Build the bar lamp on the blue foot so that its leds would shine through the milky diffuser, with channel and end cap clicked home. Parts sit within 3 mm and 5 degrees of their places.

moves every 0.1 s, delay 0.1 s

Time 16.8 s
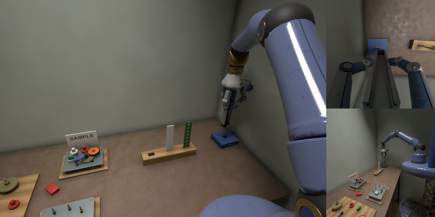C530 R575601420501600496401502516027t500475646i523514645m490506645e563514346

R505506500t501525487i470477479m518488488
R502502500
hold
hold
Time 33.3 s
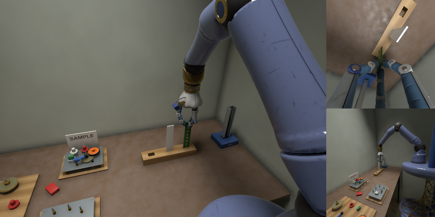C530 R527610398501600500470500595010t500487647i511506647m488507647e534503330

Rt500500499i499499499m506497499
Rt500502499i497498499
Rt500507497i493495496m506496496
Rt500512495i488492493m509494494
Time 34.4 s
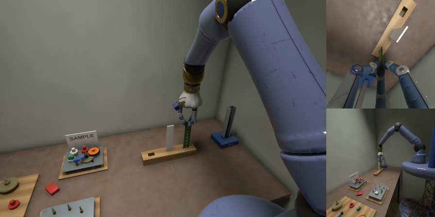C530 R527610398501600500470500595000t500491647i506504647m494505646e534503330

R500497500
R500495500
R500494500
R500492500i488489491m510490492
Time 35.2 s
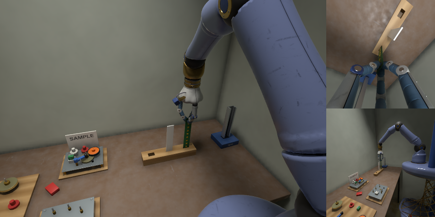C530 R527604398501600500470500595000t500490647i506504647m494504646e535501328

R500490500
R499491501e498498497
R500491501t500513493i489489491m509490493e498498497
R500491500e500498497
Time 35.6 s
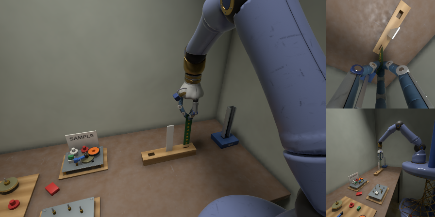C530 R527600399501600500470500595000t500490647i506504647m494504646e535500327

R500492500e501498497
R500495500e500499499
R500497500
hold
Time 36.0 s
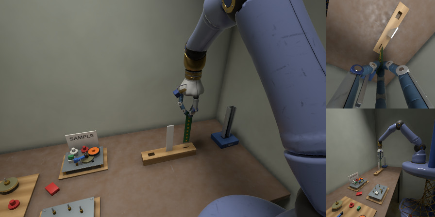C530 R527598399501600500470500595000t500490647i506504646m494504646e535499326

hold
hold
R500498500i490489492m508491493
R501496500
R502492501
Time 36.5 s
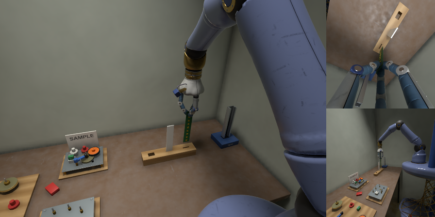C530 R527597399501600500470500595000t500490647i506504646m494504646e535499326

R503489501
R504484501
R505480502499499500500t500514492m507490494
R506476502
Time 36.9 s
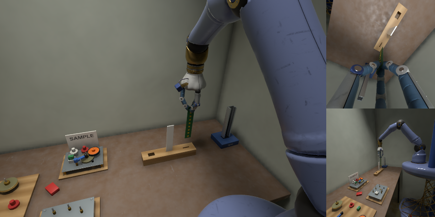C530 R529591399501600500470500595000t500490647i506504646m494504646e536498325

R507473503
R508470503
R509470503
R509470504499499500500
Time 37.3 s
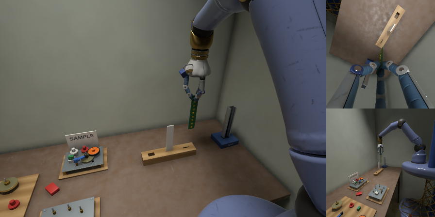C530 R532579401501600499469501595000t500490647i506504646m493504646e539495323

R511470505
R514472507
R516475508499500499500
R520479509i491489493m507491495
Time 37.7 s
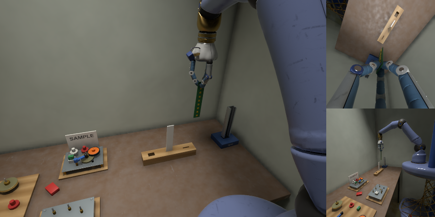C530 R537566403501600498469502595000t500490647i506504646m493504646e542495323

R523483511499499500500t500512494i486492491m513493492
R526488511
R528493512
R529497513
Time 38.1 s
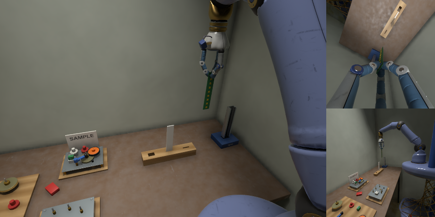C530 R547559408501600497468503595000t500490647i506504646m494505646e546497328

R529499513500499499500
R529501513
R529501513
R529501512499500500500
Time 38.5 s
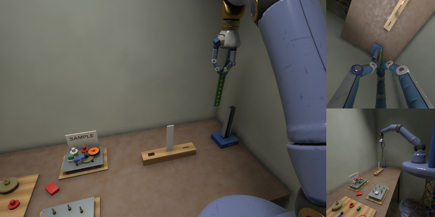C530 R560559415502600497467504594000t500491647i506505646m494505646e551502335

R528501511
R524502510500499499500
R520503508
R516503505i487490491
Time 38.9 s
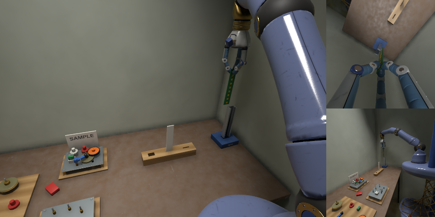C530 R571560420502600496466505594000t500491647i506505646m494505646e558510342

R513502504500500500500
R508501503
R505502502
hold
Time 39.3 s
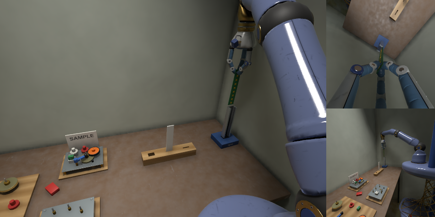C530 R576561421502600496466505594000t500490647i506504646m494505646e562514345

hold
hold
R501500500
R501501500
R501502500
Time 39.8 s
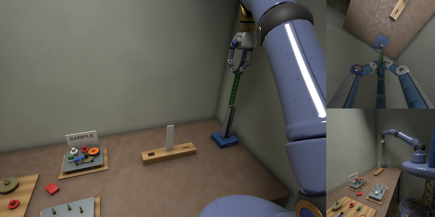C530 R577561422502600496466505594000t500490647i506504646m494505646e562514346

R501502501
R502503501
R502503501
R502503501
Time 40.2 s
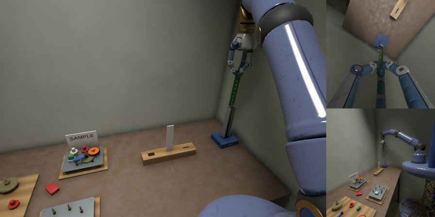C530 R577562422502600496466505594000t500490647i506504646m494505646e562514346

R502503501499501500500
R502502501
R501501501
hold
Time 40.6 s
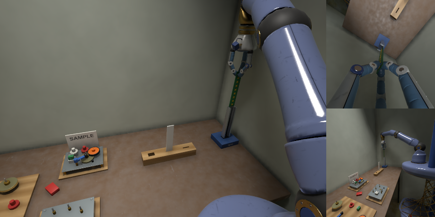C530 R578563423502600495467506594000t500490647i506504646m494505646e563516347

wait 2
R500501500i488489491
R500502499
hold
R499502500
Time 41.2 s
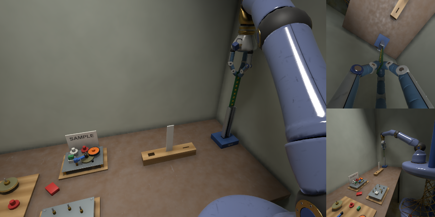C530 R578563422502600495467506594000t500490647i506504646m494504646e563516347

R499503500
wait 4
R500501500
R500500500
R500499500
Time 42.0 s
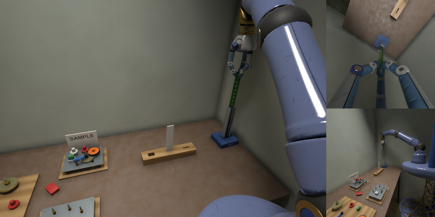C530 R577563422502600495467506594000t500490647i506504646m494504646e562515346

hold
R500498500
hold
hold
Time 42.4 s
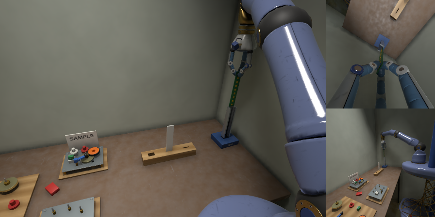C530 R577563422502600495467506594000t500490647i506504646m494504646e562515347

hold
R499499499
hold
R499500499
hold
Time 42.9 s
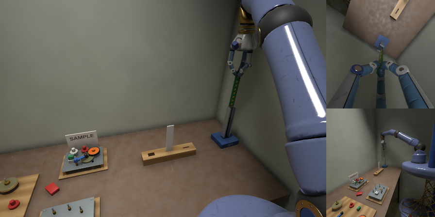C530 R577563422502600495467506594000t500490647i506504646m494504646e562515346

hold
hold
R500500499500501501500
hold
R500500500500501500500
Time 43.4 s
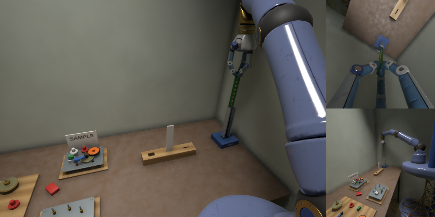C530 R577563422501600495468505594000t500490647i506504646m494504646e562515346

hold
hold
R500501500
hold
R500501500
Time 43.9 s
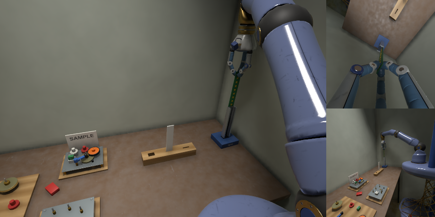C530 R577563422502600495468506595000t500490647i506504646m494504646e562515346

R500502500
R500502500
R500502500
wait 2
Ri488488491m512494493
R501501501
R501500501
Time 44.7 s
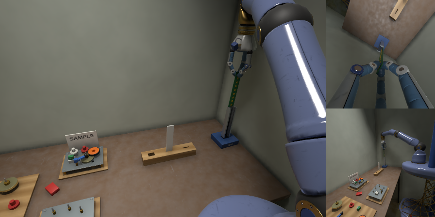C530 R577563421502600495468506595000t500490647i506504646m494505646e562514346

R501499501m512492492
R501499500
hold
R501498500
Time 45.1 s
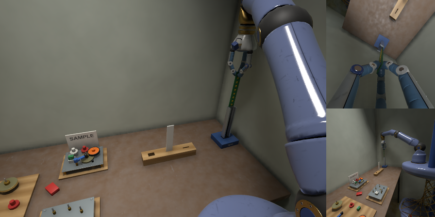C530 R577563422502600495468506595000t500490647i506504646m494505646e562515346

R500499500
hold
hold
hold
R500499499500501500500
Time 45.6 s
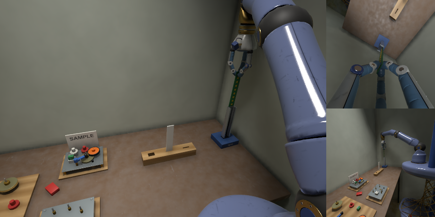C530 R577563422502600495468506595000t500490647i506504646m494505646e563515346

R500499499500502500500
hold
R500500500500501500500
hold
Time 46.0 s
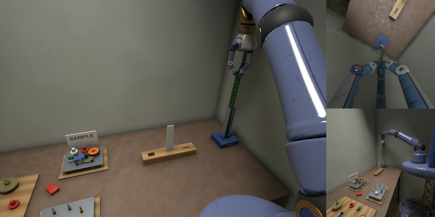C530 R577563422502600495470505595000t500490647i506504646m494505646e562515346

R500500500500501500500
hold
hold
hold
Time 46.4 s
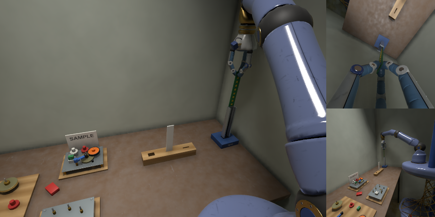C530 R577563422501600495471506596000t500490647i506504646m494505646e562515346

R500500499
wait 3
R500500500
R501501500
hold
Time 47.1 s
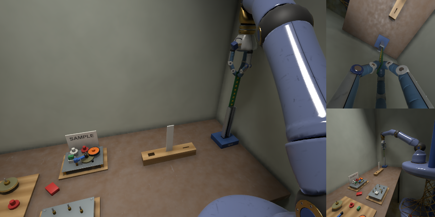C530 R577563422501600495471506596000t500490647i506504646m494505646e562515346

R500501500
hold
R500501500
hold
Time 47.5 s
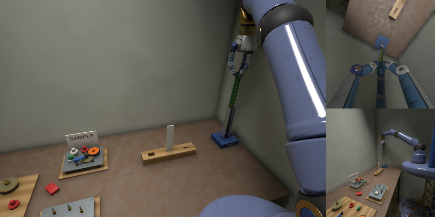C530 R577564422501600495471506596000t500490647i506504646m494505646e562515346

hold
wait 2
R500501500i487489490
R500502500
R500503500
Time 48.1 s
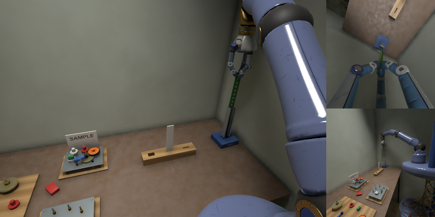C530 R578564422501600495471506596000t500490647i506504646m494505646e562514346

R500504500
R500504500
R500504500
R500504501
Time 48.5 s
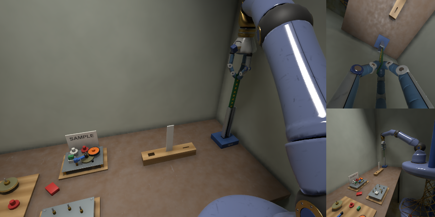C530 R578566422501600495471506596000t500490647i506504646m494505646e562514346

R500505501499500500500
R500505501
R500505501
R500504500
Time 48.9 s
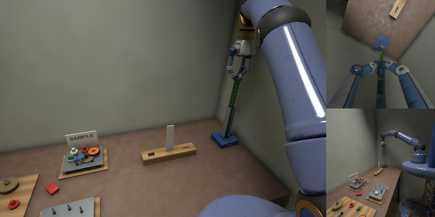C530 R578568422501600494471507596000t500490647i506504646m494505646e562515347

R500504500
R500505500
R500504500
R500503501
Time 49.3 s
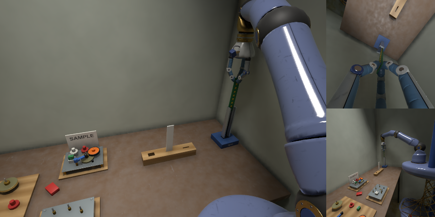C530 R578570422501600494471507596000t500490647i506504646m494505646e562515347

R500502501499500500500
hold
hold
hold
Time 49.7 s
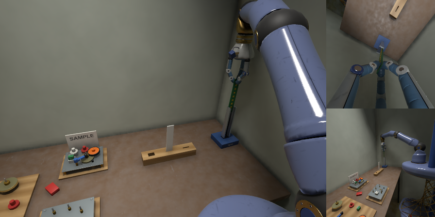C530 R577571423502600493471507595000t500490647i506504646m494505646e562517347

R500501500
R500502500
R500504499
R500505499
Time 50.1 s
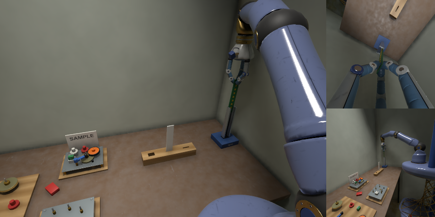C530 R577572422501600493471507595000t500490647i506504646m494505646e562517347

R500507500
R500509500e494500500
R500511500
R500512500
